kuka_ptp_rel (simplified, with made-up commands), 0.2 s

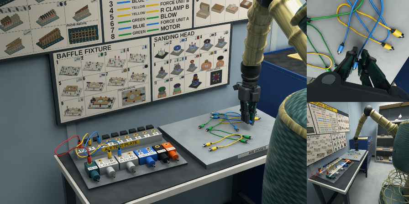R joints 132 5 -26 101 27 -40 152, 695 -478 70, -5 4 -100, -29 -96 -2, 12. Torso joints 534. Base. Camera -415 921 931, 72 -57 -41, -63 -78 -2

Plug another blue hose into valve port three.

PTP_REL {A1 3.75, A2 1.43, A3 0.32, A4 1.78, A5 -1.71, A6 0.49, A7 -2.33}
GRIP(0.0)
